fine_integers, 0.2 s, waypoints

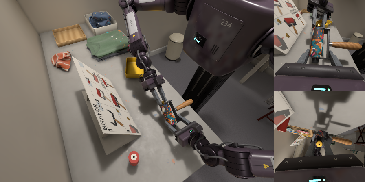R 331 37 137, 0 87 -49, -95 -15 -27, 29. L 320 135 83, -1 -91 -42, -100 0 1, 65. Camera 604 258 669, -30 -50 -81, -87 49 1
33124,3730,13653,-17573,12856,7462,2944,32038,13479,8270,15239,-15218,9616,6462

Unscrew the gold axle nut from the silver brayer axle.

33093,3802,13685,-14550,17438,9980,2944,32058,13461,8376,15230,-15198,9612,2489
